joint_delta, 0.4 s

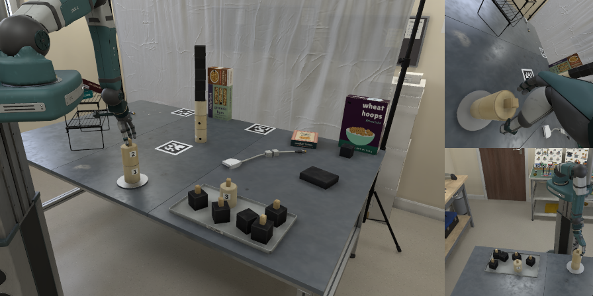R joints -67 62 115 -31 -19, 237 431 213, 17 -11 -98, 13 99 -9, 81, tips 15 0 125, 21 95 126, 4 96 125. Torso joints 936. Base. Camera 394 -917 730, 17 90 -39, 98 -18 1

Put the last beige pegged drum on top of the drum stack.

R597432546528530505t500497498i500502499m500502500 B500500500
